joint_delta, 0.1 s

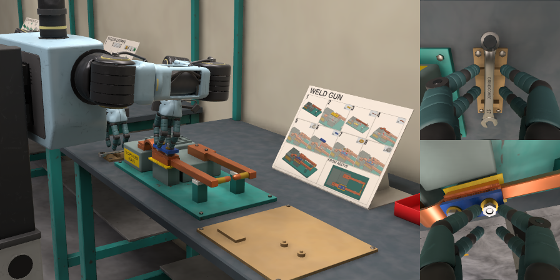R joints 84 2 -91 77 -86 87 5, 414 85 130, -16 6 -99, -34 -94 0, 21, tips 19 -19 131, 19 18 131, -19 17 131, -19 -17 131. L joints 97 73 -121 93 -89 65 103, 449 427 40, 0 0 -100, 11 99 0, 27, tips 19 22 131, 19 -22 131, -19 -22 131, -19 22 131. Torso joints 766. Base. Camera -527 -1288 611, 61 75 -27, 78 -63 1

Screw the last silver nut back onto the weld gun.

R511468487465499555111501t500500500i500500500m500501500r500499500 L500500500500500500500501t500500500i500499500m500499500r500501501 B500500500
